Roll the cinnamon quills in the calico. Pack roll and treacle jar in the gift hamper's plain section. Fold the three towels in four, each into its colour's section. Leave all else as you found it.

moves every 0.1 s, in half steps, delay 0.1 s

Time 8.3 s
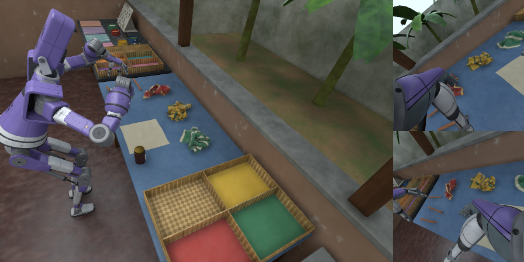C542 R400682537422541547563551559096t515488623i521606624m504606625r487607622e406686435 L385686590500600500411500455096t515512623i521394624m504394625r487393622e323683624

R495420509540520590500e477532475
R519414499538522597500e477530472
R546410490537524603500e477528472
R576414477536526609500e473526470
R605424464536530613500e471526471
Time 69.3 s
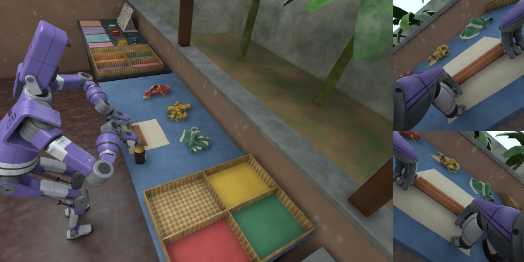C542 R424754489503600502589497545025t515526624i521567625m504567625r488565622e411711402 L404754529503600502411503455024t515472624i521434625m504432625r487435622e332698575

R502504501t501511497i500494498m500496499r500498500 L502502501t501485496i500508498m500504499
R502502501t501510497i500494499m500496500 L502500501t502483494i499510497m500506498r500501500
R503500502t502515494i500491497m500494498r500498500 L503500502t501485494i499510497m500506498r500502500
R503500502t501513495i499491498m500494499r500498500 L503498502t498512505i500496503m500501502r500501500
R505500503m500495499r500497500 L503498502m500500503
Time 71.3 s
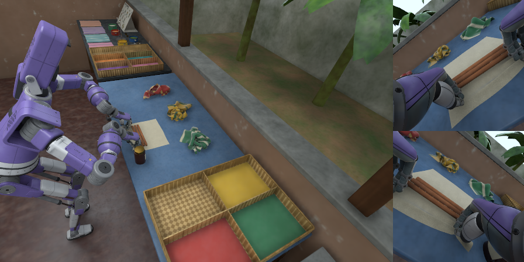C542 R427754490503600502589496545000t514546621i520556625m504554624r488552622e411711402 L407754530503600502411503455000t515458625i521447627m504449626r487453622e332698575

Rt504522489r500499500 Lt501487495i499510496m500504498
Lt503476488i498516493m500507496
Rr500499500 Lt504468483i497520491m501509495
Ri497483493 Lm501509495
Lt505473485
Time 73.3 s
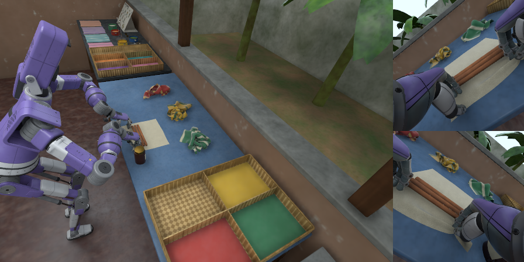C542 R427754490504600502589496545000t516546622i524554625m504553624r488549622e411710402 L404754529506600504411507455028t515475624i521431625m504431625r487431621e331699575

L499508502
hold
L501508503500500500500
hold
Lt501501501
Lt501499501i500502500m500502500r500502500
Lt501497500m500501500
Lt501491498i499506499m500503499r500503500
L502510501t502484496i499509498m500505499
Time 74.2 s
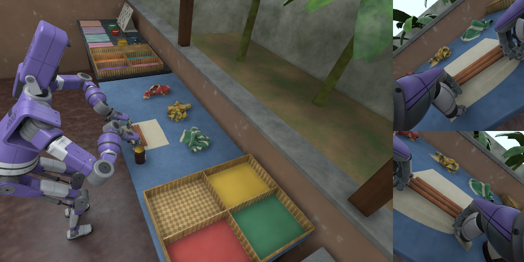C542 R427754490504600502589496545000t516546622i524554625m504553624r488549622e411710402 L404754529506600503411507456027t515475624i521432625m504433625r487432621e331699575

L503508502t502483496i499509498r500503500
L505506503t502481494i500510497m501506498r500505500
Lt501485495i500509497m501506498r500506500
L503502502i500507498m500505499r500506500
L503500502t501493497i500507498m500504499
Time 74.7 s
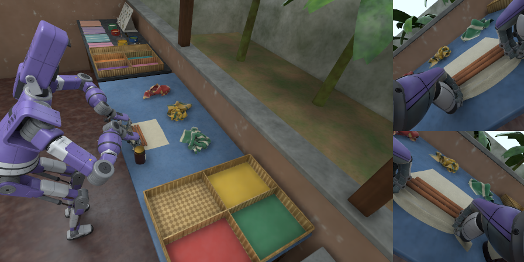C542 R427754490504600502589496545000t516546622i524554625m504553624r488549622e411711402 L405755529506600503411507456000t517454619i521444623m504440623r487438622e331699575

L505500503t501494498m500503500r500504500
Lt501493498i500508498m500503500r500503500
L503502502m500503500r500503500
L503502502t502490496i499510496m500504499r500503500
L503502502i499510496r500503500
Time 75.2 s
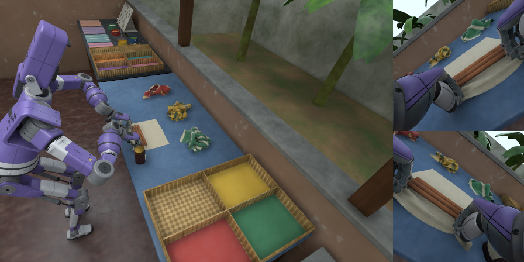C542 R427754490504600502589496545000t516546622i524554625m504553624r488549622e411710402 L406755530506600503411507456000t515452619i521445624m504445623r487444622e331699575

L503502502t502492497i499509497m500503500
Lt502493497m500502500
Lt502494498i499508497r500501500
Lt502491496i499510496m500503499r500502500
Lt503484492i499514494m500505498
L502502501t503483492
Li499515494
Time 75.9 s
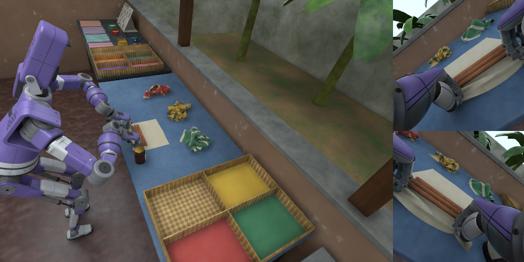C542 R427754490504600502589496545000t516546622i524554625m504553624r488549622e411710402 L406754530506600503411507456000t515452620i521446624m504448623r487448622e331699575

Lt503484492i498515494m501504498
Lm501505498r500501500
Lt503484492
hold
Li497515493
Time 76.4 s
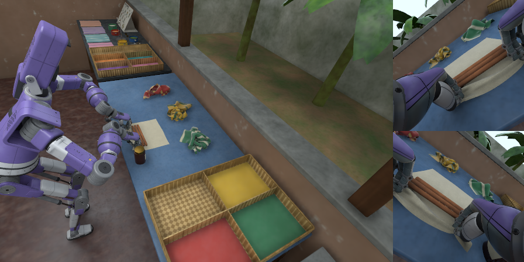C542 R427754490504600502589496545000t516546622i524554625m504553624r488549622e411710402 L406754530506600503411507456000t515450620i522446625m504448623r487449622e331699575

Lm500506497r500501500
R502500501 L502500501t504483491i499516493
R503496502499500502500 L503496502499500502500e505490503
R507490504e509490505 L507490504498500503500
R509486505499500502500e510486506 L510484506498500503500
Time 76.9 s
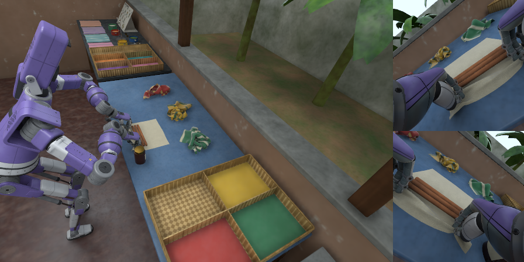C542 R427754490503600501589497545000t516546622i524554625m504553624r488549622e411710402 L407754530506600503411506456000t515448619i525449624m504449623r487450622e332698575

R509482505499500502500 L513480505498500503500r500501500
R510480506501500503500 L511480504497500505500i495511495
R510482506498500503500 L511480504497500505500
R509484505 L511480504498500503500m501506497r500498500
R507486504 L510486503498500503500i497512494
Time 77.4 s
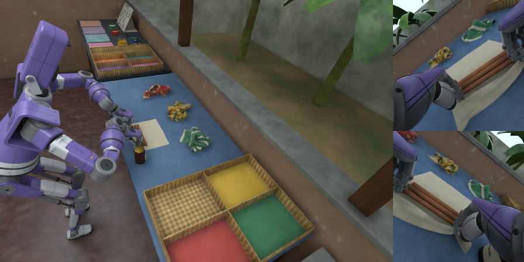C542 R430749492501600500589499545000t516546622i524554625m504553624r488549622e413707404 L410749532502600501410502455000t514447619i523450624m504448623r487451622e334695575

R506490501 L507490504
hold
hold
Li495510495
hold
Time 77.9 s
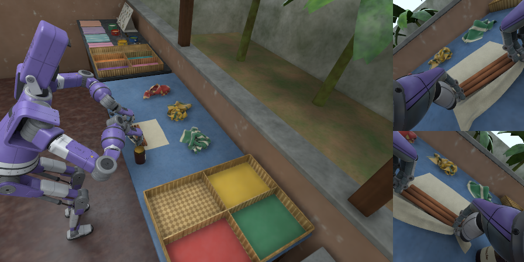C542 R431747492501600500589499545000t516546622i524554625m504553624r488549622e414706405 L411747532500600500410500455000t515447619i525452623m504448623r487449622e335693575

Lt503487493m500503499
Lt503494498i499502500m501505496r500501499
Lt501515506i500482505m502514483r502509492
Lt498541509i496458504m502515466r504517472
Lt497558505i496456501m502510458r503512455
Lt497551500i495467497m501499468r501502457
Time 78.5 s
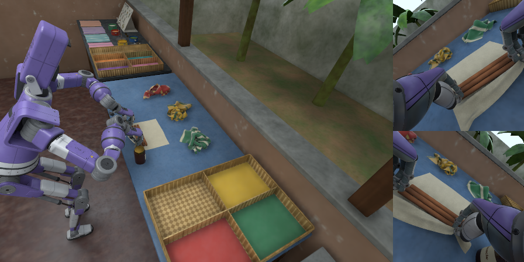C542 R431747492501600500589499545000t516546622i524554625m504553624r488549622e414706405 L411747532500600500410500455000t516458624i521433629m505457610r489459611e335693575

Lt502532495i496480495m500496484
hold
Lm500499496r500498497
Lt501497501i500502501r500498498
L498500499t500492502r500499498
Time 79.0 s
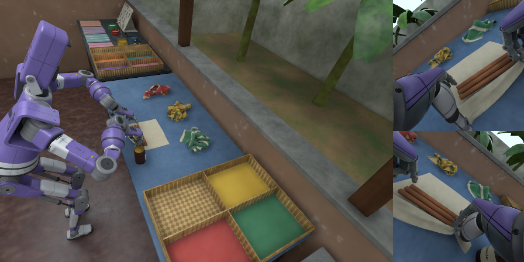C542 R431747492501600500589499545000t516546622i524554625m504553624r488549622e414706405 L411747532500600500410500455070t515511623i515395624m506457576r490461568e335693575

L497500498t500494501i500501500
L495502497t500494500i499503500
L493502496501500498500t500495500i499507500
L489502496t500495500i500513501
L487502495501500498500t500493500i500507500
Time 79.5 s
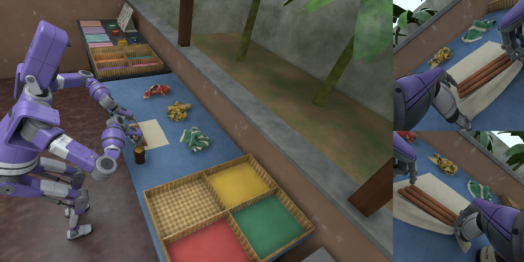C542 R431747492501600500589499545000t516546622i524554625m504553624r488549622e414706405 L409747532501600500410501455057t515502624i515404625m506456574r490460566e334694576

L487504495501500498500t500489500i500508500
L487504495t500488500i500505500
L488502493501500498500t500488500i500510500
L490502494t500499500i500502500
L493502496501500498500t501491499i501511499m500500498r500500498
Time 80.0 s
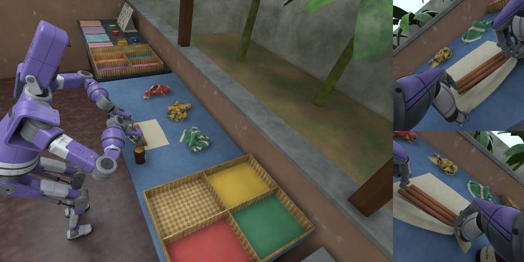C542 R431747492501600500589499545000t516546622i524554625m504553624r488549622e414706405 L406748530503600501410503456038t515488624i515415625m506456574r490460566e333695576

L497500498t500499500i500503500m500501500r499500500
L498500499t500493500i500508500
Lt500498500i500504500m500500501r500500501
Lt500497500i500505500
Lt500497500i500505500
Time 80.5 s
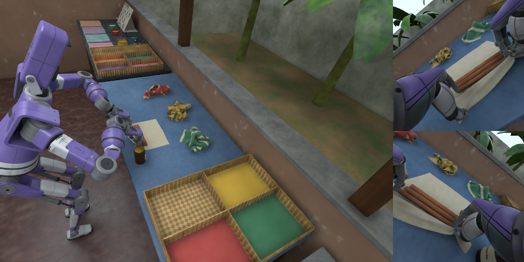C542 R431747492501600500589499545000t516546622i524554625m504553624r488549622e414706405 L405748530503600501411504456026t515482624i515424625m506457574r490460566e332695576

Lt500497500
Lt500496500
Lt501491498i501509498m500500499r500500499
L500502500t501486497i502515497m500500497r500500497
L501504498t500499500i499500500m500500501r500499500
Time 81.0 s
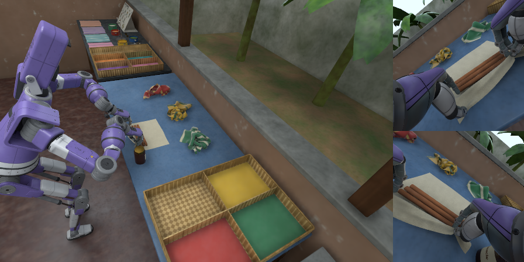C542 R431747492501600500589499545000t516546622i524554625m504553624r488549622e414706405 L405748530503600501411504456018t515477624i515430625m506456574r490460566e332695576

L502508497t499501501i499498501m500500501
L502512497t499506502i498492502m500500502r500500502
L501514498
L503512499
L503512499e506498497
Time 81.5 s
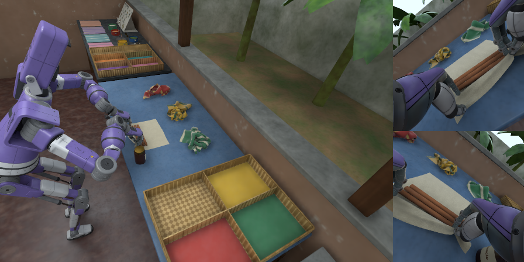C542 R431747492501600500589499545000t516546622i524554625m504553624r488549622e414706405 L406750529503600502411504455015t515474624i515432625m506456574r490460566e332697575

L501514498
L500514500
L498514499
L500510500
L500508500
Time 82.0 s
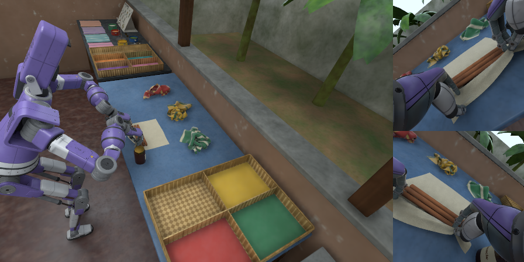C542 R431747492501600500589499545000t516546622i524554625m504553624r488549622e414706405 L406754529503600502411504456016t515475624i515431626m506457574r490460566e333697575

L500508500
hold
hold
Lt501498500i500502500
Lt501494499i501507499m500500498r500500498
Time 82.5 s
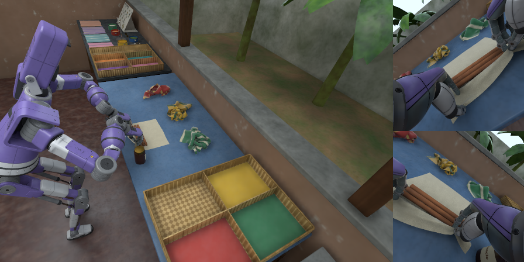C542 R431747492501600500589499545000t516546622i524554625m504553624r488549622e414706405 L406754529503600501410503456016t514475624i515431626m506457574r490460566e333698575

Lt501489498i501511497m500500497r500500497
L502508501t502483496i502516495m500500497
L503506502t503477493i503518493m500500497r500500497
L503504502t502482494i502514495m500500497r500500497
L503502502t501491497i501507498m500500497
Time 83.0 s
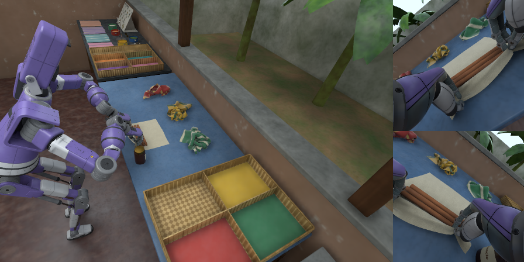C542 R431747492501600500589499545000t516546622i524554625m504553624r488549622e414707405 L406755529503600501410503456000t516461621i517447621m506457571r490460563e333698574

Lt502488495i502510496m500500497r500500497
L503502502t502485495i503513495m500500497
L503502502i502513495m500500497r500499497
L503500502t501485494i501514494m500500497
Lr500499498
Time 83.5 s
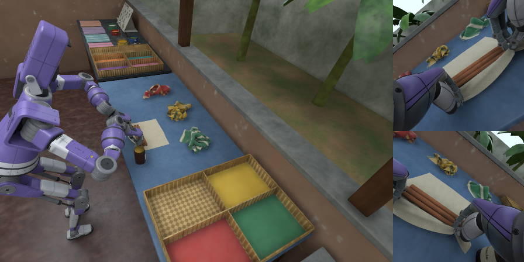C542 R431747492501600500589499545000t516546622i524554625m504553624r488549622e414706405 L407755529503600501410504456000t516457621i519449622m506456566r490459559e333698574

L502502501t502488495i501513494m500499498r500499498
Lt502488496i497511495
L502500501i496511495m500499499r500499499
Lt503486495i499514494
L501502503t505480490i503521489
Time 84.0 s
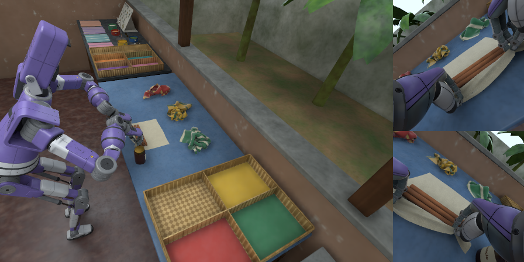C542 R431747492501600500589499545000t516546622i524554625m504553624r488549622e414706405 L408755529503600501410504456000t513457621i517448623m506455563r490458556e333698574

Lt505478489i504522488
hold
Lt507479490
Li504521488
hold
Lt508479490
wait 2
L502498501
L503496502
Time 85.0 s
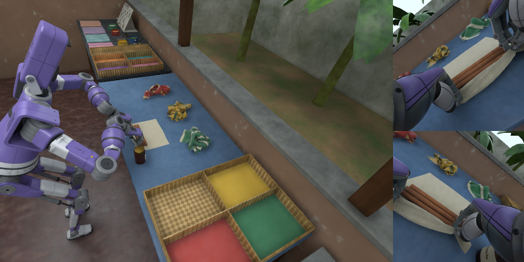C542 R431747492501600500589499545000t516546622i524554625m504553624r488549622e414706405 L408755530503600501411504456000t510455621i517450623m506455563r490457556e333698574

L505488503
L507482504499500502500
L508480502
L508482502498500503500
L508482502t505503504i499496503m500501511r500502510
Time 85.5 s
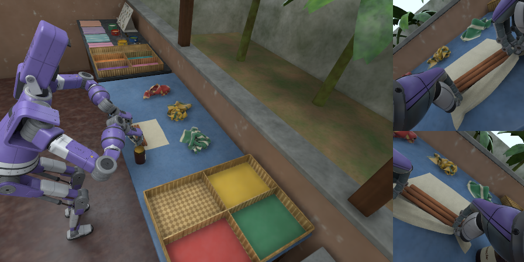C542 R431747492501600500589499545000t516546622i524554625m504553624r488549622e414706405 L409751530502600501410502455000t510455621i517450623m506455563r490457556e334696575

L509482505499500502500
L507486504t505501503i499498502
L505490503t504496499i501504499
L502496501501500503500t504483493i503517493m500500499r500500499
Lt504473487i505527487m500500497r500500497
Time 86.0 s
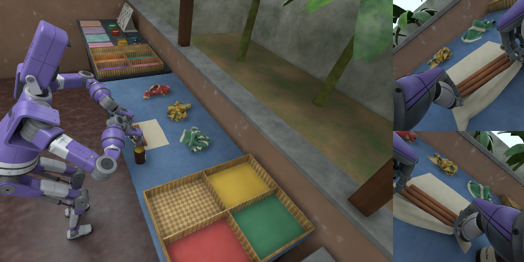C542 R431747492501600500589499545000t516546622i524554625m504553624r488549622e414706405 L411748531501600500410501455000t514458625i516446626m506456574r490459566e335694575

L501500498500500500500t505470485i506530484
Li506529484m500500497r500500497
Lt506475488i504524487m500500497r500500498
Lt506481492i503515493m500501502r500500499
Lt504504501i500492502m499501519r500504512
Lt501531504i500464503m498477546r498492542
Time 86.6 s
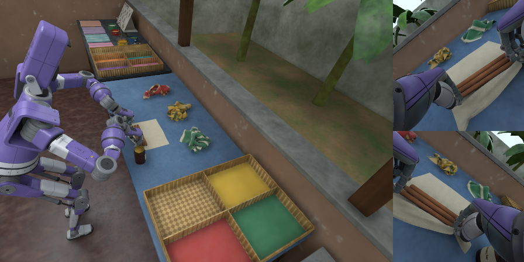C542 R431747492501600500589499545000t516546622i524554625m504553624r488549622e414706405 L411747531500600500411500455000t511455623i517449625m506457569r490459561e336694575

Lt503552501i502454501m498451552r497456559
Lt503544500m499440535r496438547
Lt503531496i503483498r498442519
Lt501514497i503489497m500479500r501469500
Lm500492499r501487498
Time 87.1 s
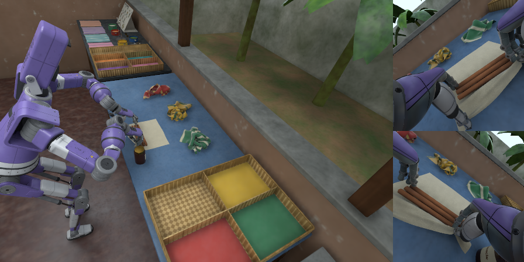C542 R431747492501600500589499545000t516546622i524554625m504553624r488549622e414706405 L411747531500600500410500455087t515504625i518403627m504402626r487406624e336694575

Lt500498500i502497499m500500499r501499499
Lt500497501m500501500r500504500
Lt500487503i500508502m500505500r500508500
L497500501t500495500i500505500r500501500
Lt500494500i500507500m500506500r500505500
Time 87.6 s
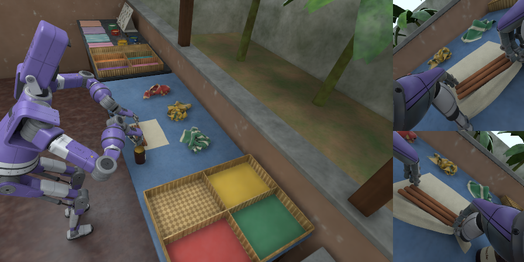C542 R431747492501600500589499545000t516546622i524554625m504553624r488549622e414706405 L411747531500600500410500455094t515507625i521399625m504397625r488399622e336694575

R498502499 L497502498t500494499i500509499m500510500r500509500
R498502499501500498500 L497502498501500498500t500491500i500510500m500512500r500511500
R498502499 L497502498t500489500i500511500m500512500r500511500
R497502498501500498500 L496504500t500490500i500506500m500512500r500511500
R497502498501500498500 L494504499t500490500i500508500m500512500r500511500
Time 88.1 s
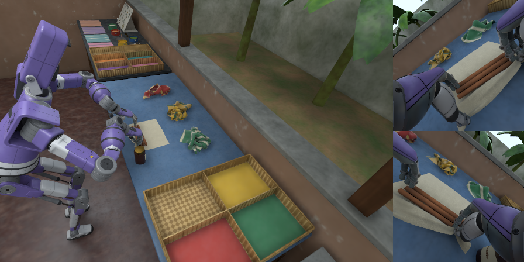C542 R430748492501600500589499545000t516546622i524554625m504553624r488549622e414707405 L410748531501600501410501456066t515494625i521413626m504411625r488411622e335694575

R497502498501500498500 L495502497t500491500m500511500r500511500
R496504500 L497502498501500498500t500491500i500510500m500511500r500511500
R496504500501500498500 L497504498t500491500i500512500m500506500r500506500
R497502498 L497504498t500490500i500512500m500509500r500506500
R497504498 L497502498t500491500i500506500m500506500r500506500
